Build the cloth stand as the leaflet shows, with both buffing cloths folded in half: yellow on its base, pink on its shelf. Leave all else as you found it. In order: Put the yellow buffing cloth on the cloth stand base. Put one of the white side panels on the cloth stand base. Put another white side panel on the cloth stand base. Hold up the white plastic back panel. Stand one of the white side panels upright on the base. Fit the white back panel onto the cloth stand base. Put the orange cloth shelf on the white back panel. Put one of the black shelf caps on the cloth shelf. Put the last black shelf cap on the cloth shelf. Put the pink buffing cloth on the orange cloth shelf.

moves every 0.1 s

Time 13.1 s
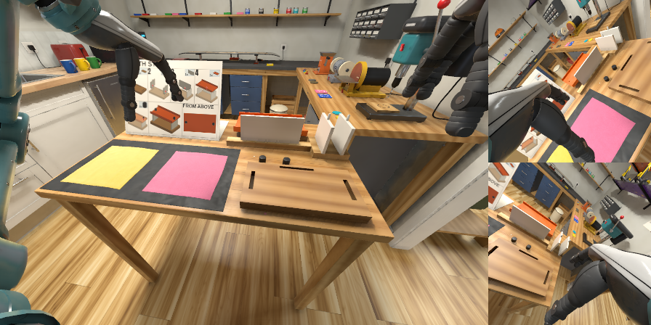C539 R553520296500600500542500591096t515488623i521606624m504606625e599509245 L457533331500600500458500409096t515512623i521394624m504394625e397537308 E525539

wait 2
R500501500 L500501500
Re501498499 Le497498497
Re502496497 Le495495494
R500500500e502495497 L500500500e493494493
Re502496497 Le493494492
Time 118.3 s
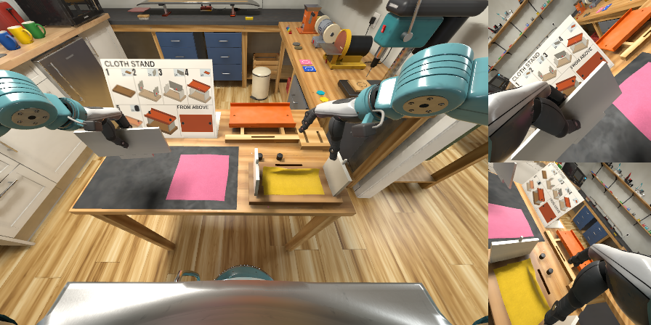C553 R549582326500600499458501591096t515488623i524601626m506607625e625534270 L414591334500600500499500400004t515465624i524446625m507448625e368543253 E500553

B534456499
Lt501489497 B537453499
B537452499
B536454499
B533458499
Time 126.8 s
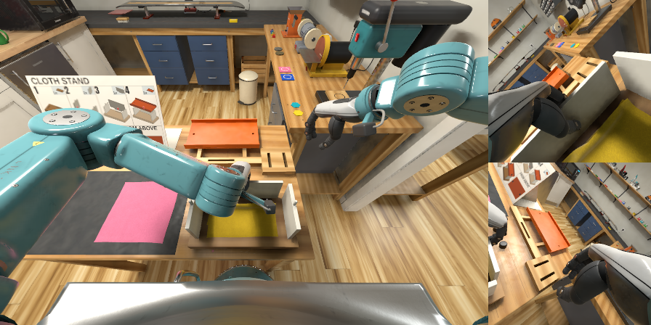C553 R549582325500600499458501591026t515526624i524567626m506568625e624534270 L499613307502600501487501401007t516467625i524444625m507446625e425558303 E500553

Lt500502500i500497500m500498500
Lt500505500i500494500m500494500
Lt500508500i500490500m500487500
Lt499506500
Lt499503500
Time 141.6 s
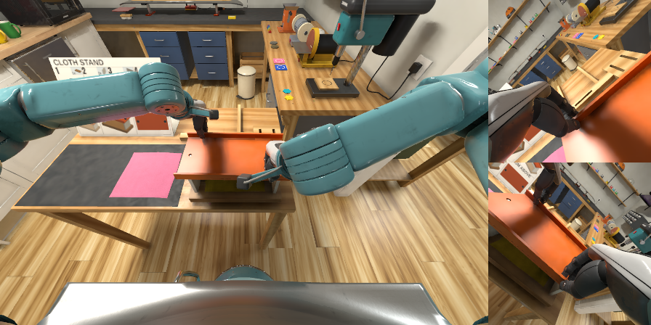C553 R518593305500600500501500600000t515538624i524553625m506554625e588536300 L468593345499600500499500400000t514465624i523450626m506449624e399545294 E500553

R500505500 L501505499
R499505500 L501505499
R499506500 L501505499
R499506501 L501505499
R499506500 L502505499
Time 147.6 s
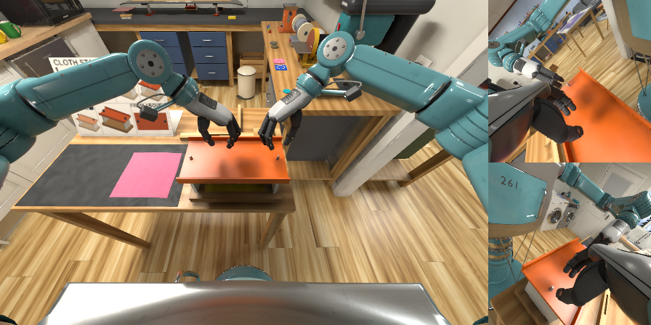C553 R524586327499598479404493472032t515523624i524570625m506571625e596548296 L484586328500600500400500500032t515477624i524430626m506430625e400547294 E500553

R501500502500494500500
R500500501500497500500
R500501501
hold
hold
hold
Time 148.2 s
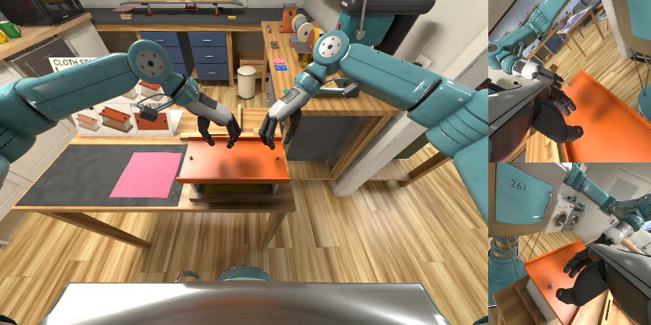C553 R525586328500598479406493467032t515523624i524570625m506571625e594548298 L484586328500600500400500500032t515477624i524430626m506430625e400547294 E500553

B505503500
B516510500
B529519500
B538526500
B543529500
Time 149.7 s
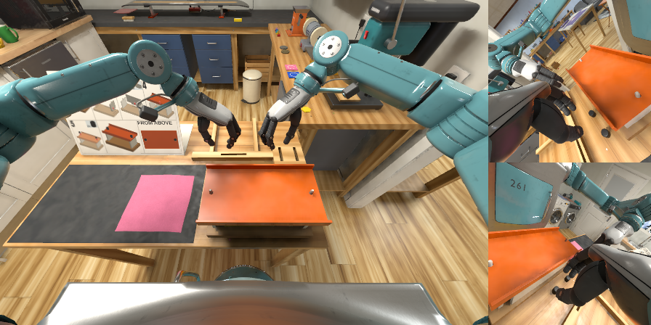C553 R525586328500598479406493467032t515523624i524570625m506571625e594548297 L484586327500600500400500500032t515477624i524430626m506430625e400547294 E500553

L501510499
L501522500
L501533500
L501541500
L501547500
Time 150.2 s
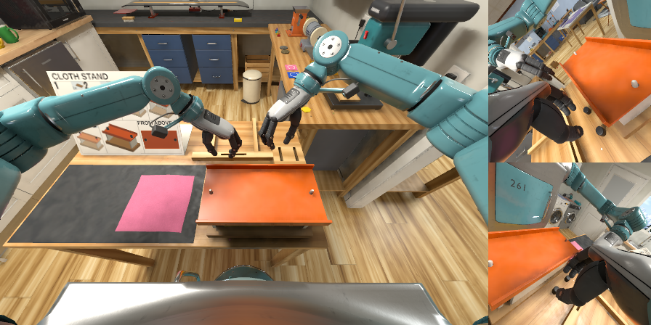C553 R524586328500598479406493467032t515523624i524570625m506571625e594548298 L485599327500600500400500500032t515477624i524430626m506430625e400554293 E500553

L501548500e503520498
L501543499
L501535499
L500525499
L500515499
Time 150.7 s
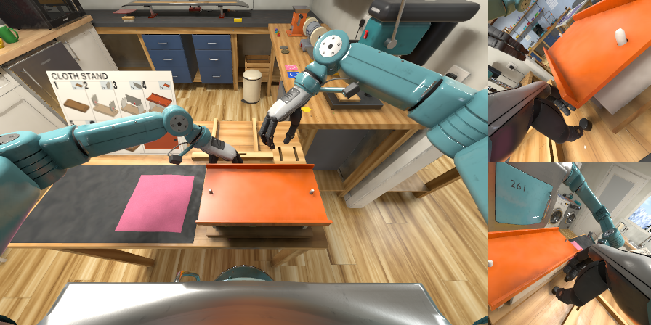C553 R524586328500598479406493467032t515523624i524570625m506571625e594548298 L485619327500600500400500500032t515477624i524430626m506430625e401563292 E500553

L500506499
hold
L500500500
hold
L500501500
L500507500
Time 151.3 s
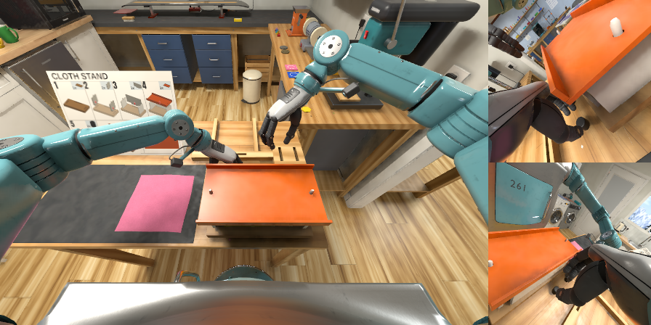C553 R525586328500598479406493467032t515523624i524570625m506571625e594548298 L485622327500600501400500500032t515477624i524430626m506430625e401564292 E500553

L500513500
L500515500
L500514500
L501511500
L501508500
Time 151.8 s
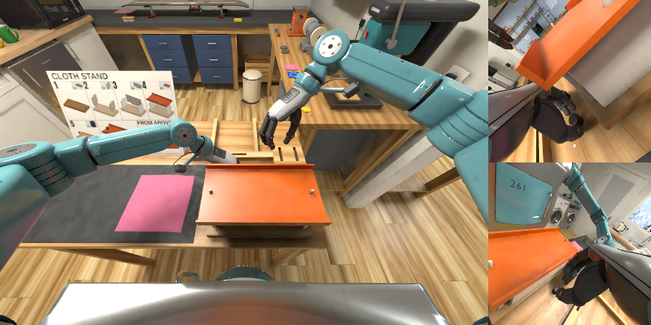C553 R524586328500598479406493467032t515523624i524570625m506571625e594548298 L486628327501600500400501500032t515477624i524430626m506430625e403567291 E500553

hold
hold
Lt500497500i500504500m500503500
Lt500494500i500506500m500505500
Li500506500
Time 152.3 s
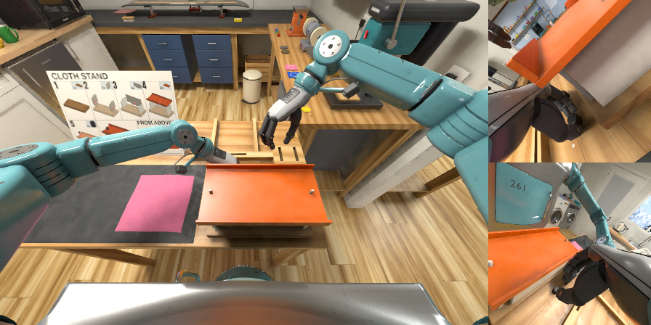C553 R524586328500598479406493467032t515523624i524570625m506571625e594548298 L486629327500600500400500500027t515475624i524433626m506432625e403568291 E500553

Lt500495500i500507500m500505500
Lt500495500i500507500m500505500
Li500507500m500505500
Lt500501500i500501499m500505500
Lt501493498i499504498m500502499
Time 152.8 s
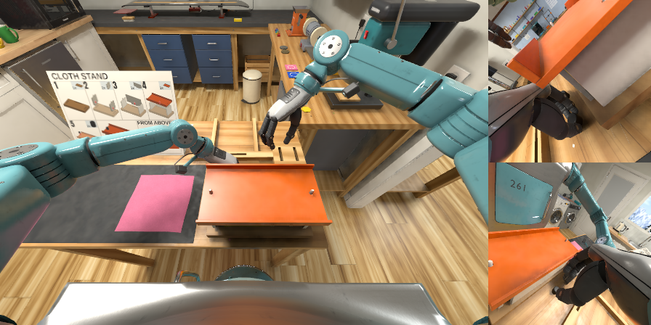C553 R524586328500598479406493467032t515523624i524570625m506571625e594548298 L486629327501600500400501500018t514472625i524440626m506438626e403568291 E500553

Lt502485496i498507498m500504498
Lt502482495i498508498m500504497
Lt502484495m500505497
Li499510497m500507497
hold
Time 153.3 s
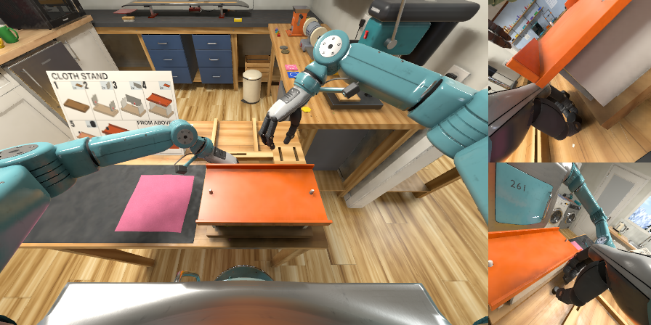C553 R524586328500598479406493467032t515523624i524570625m506571625e594548298 L486629327500600500400500500015t515469624i524440626m506438625e403568291 E500553

L500498500t502485495
L499489500
L499476500
L499463500e495479504
L500453500
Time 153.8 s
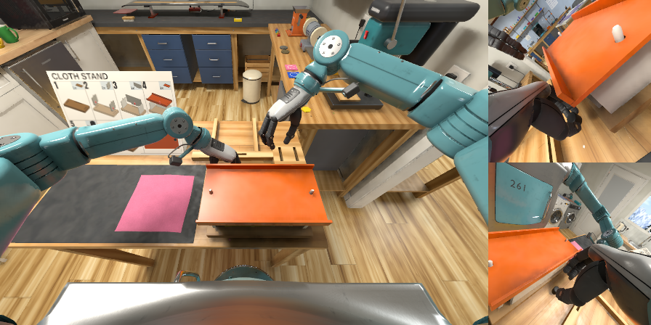C553 R525586328500598479406493467032t515523624i524570625m506571625e594548298 L485617327501600501400501500015t515469624i525441626m507438625e401563292 E500553

L500448500
L500447500
L501447499t502483495m499508497
L500449496499499501500i497510496e498473503
L497461483499493501500
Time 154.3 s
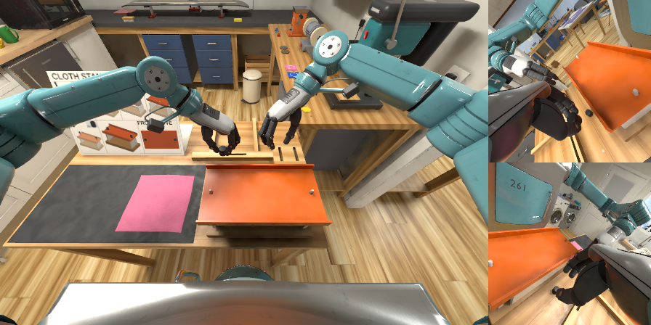C553 R525586328500598479406493467032t515523624i524570625m506571625e594548298 L485591326500600500400500499015t515469624i525441626m506438625e399550294 E500553

R498500500 L494474469500487500500
R488501499 L492488460500483500500
R476503499 L492498457499482500500
R465506499 L492502458499483499500
R459511499 L493504461499484499500
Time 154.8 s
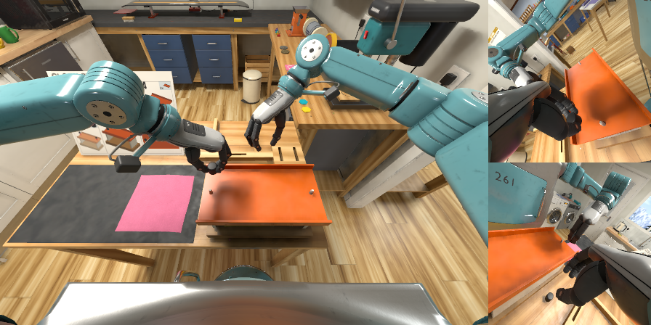C553 R513588328500598479406493467032t515523624i524570625m506571625e587549300 L481585304500600501405500468015t515469624i524441626m506438625e388544285 E500553

R466525499e476510507 L494508470499487500500
R479540500e483516503 L496512481499492500500
R491548501e490523499 L499509491
R497550500e494525497
R500547500e495523496
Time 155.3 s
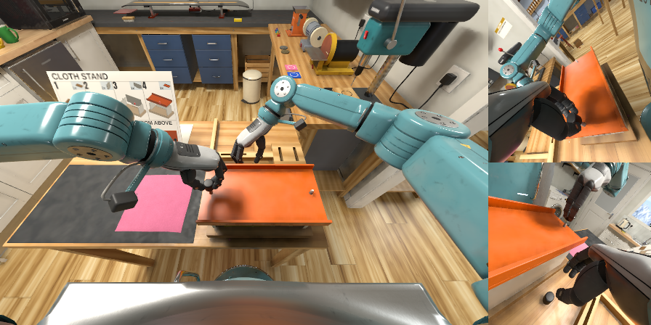C553 R505611328500598479406493467032t515523624i524570625m506571625e578558301 L480589297500600500409500458015t515469624i524441626m506438625e385546282 E500553

R502540500e496519496
R502528500
R501517500
R500507500
hold
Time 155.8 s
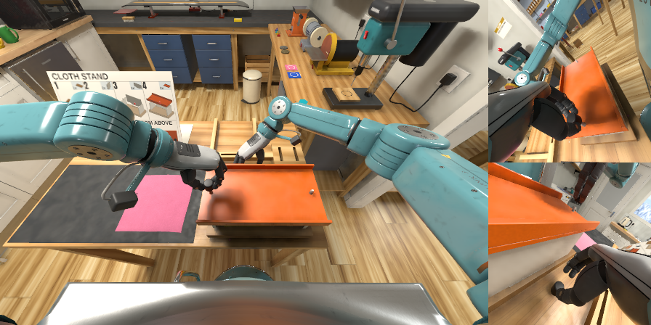C553 R505622328500598479406493467032t515523624i524570625m506571625e577565300 L480589297500600500409500458015t515469624i524441626m506438625e385546282 E500553

hold
hold
R500507500
R500514500
R501516499
R501515500
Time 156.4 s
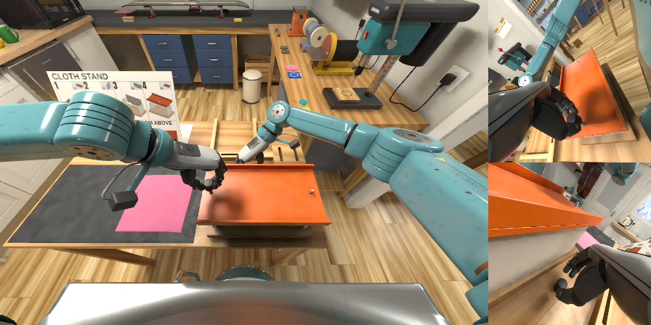C553 R505626328500598479406493467032t515523624i524570625m506571625e576568299 L480589297500600500409500458015t515469624i524441626m506438625e385546282 E500553

R500511500
R500507500
R500504500
hold
hold
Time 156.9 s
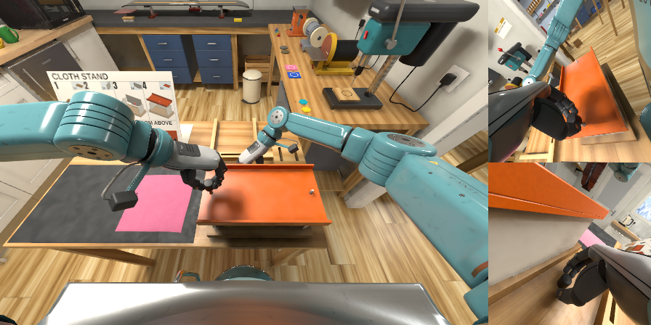C553 R506630328500598479406493467032t515523624i524570625m506571625e575569299 L480589297500600500409500459015t515469624i524441626m506438625e385546282 E500553

Rt500502500i500498500m500497500
Rt500504500i500496500m500495500
Rt500504500m500495500
Rt500504500i500496500m500495500
Rt500504500i500496500m500495500
Ri500496500m500495500
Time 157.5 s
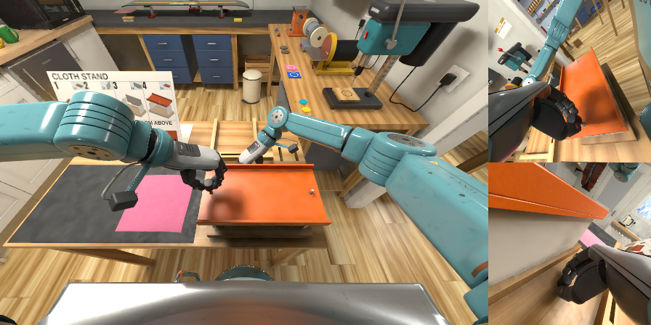C553 R506630328500598479406493467021t515528624i524565625m506564625e575569299 L480589297500600500409500459015t515469624i524441626m506438625e385546282 E500553

Rt500504500i500496500m500495500
Rt500499500i500496500m500499500
Rt500505499i499499500m500497499
Rt501512496i499496498m500495497
Rt502518494i499494497m500493496
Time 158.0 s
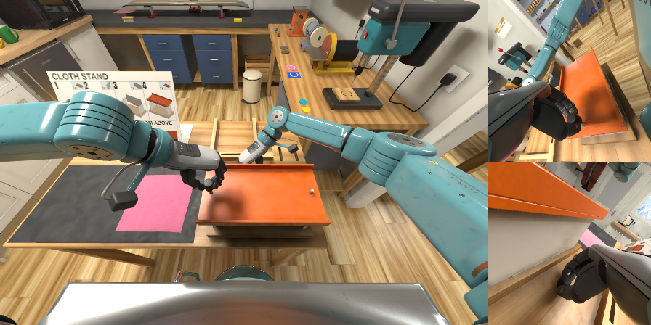C553 R506630328500598479406493467017t515530624i524563625m506561625e575569299 L480589297500600500409500459015t515469624i524441626m506438625e385546282 E500553

Rt502516495
Ri499492498m499492497
hold
hold
R500488499
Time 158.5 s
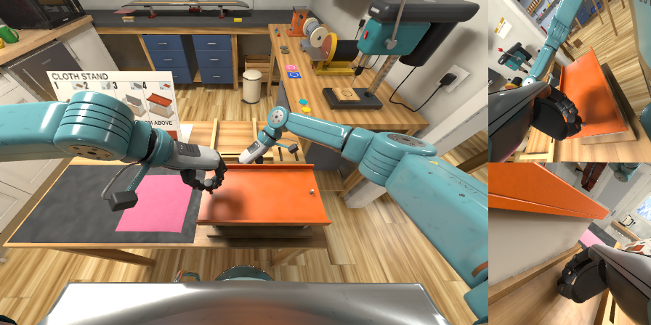C553 R506630328500598479406493467015t515531624i524562625m506561625e575569299 L480589297500600500409500459015t515469624i524441626m506438625e385546282 E500553

R500474499
R500460500e510479505 L500500500
R500452500e510474506
R500448500e508473505
R500447500e505474504
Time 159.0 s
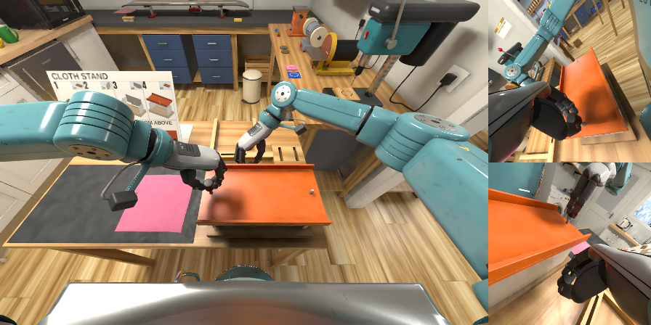C553 R506608327500598480406493467015t515531624i524562625m506561625e580558301 L480589297500600500409500459015t515469624i524441626m506438625e385546282 E500553

R501446500e504474503
R505448498500501500500e509475501
R519461488500506500500e529481493
R532477477501510500500
R540490469502512500500
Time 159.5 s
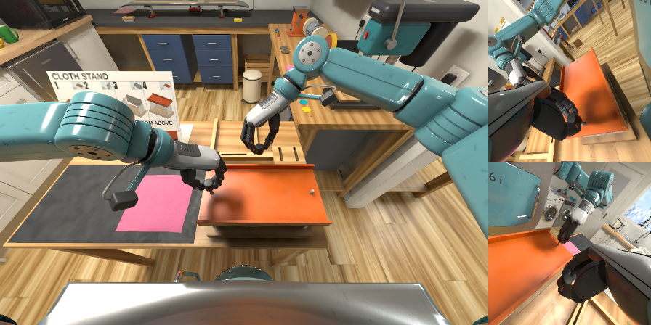C553 R513586322499598481404494475015t515531624i524562625m506561625e592548298 L480589297500600500409500459015t515469624i524441626m506438625e385546282 E500553

R541498465502513499500
R540502465502514499500
R540503466502514500500
R542502466502514500500e546494449
R540502467502512499500
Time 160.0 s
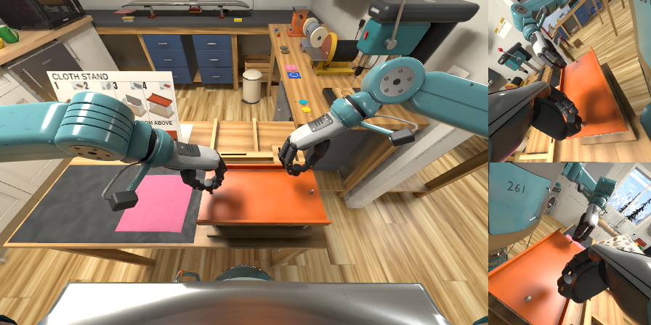C553 R535586304495599487400495500015t515531624i524562625m506561625e621546275 L480589297500600500409500459015t515469624i524441626m506438625e385546282 E500553

R529507475501509499500t500515496
R517512486501505500500
R507509495500502500500
R502503499
hold
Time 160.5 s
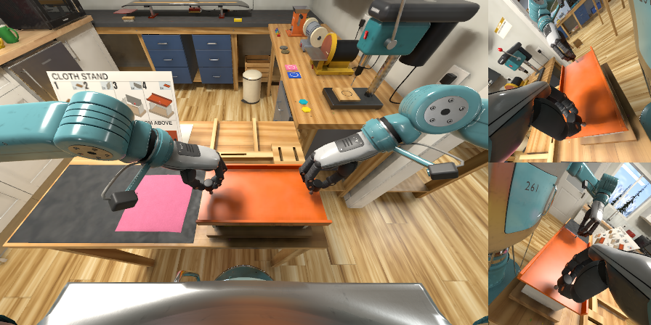C553 R544589297495599490401496510015t515532624i524562625m506561625e629546262 L480589297500600500409500458015t515469624i524441626m506438625e385546282 E500553

hold
R500501500 L500501500
R500503500 L500503500
R499504499 L500504499
R499504499 L500504499
R500504499 L500504499
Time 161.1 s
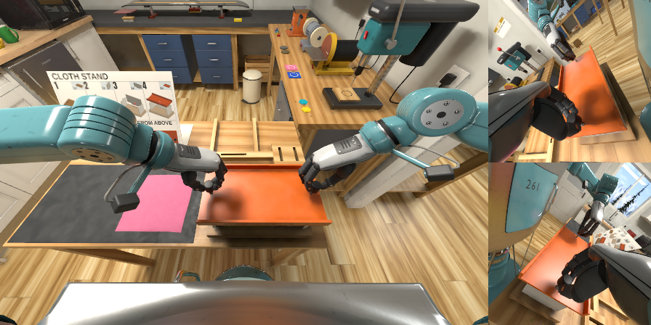C553 R543590297495599490401496509015t515532624i524562625m506561625e629546262 L480590297500600500409500459015t515469624i524441626m506438625e385547282 E500553

R500505499 L500504500
R500505500 L500505500
R500505500 L500505500
R500506500 L500505500e500499500
R500506500 L501505501
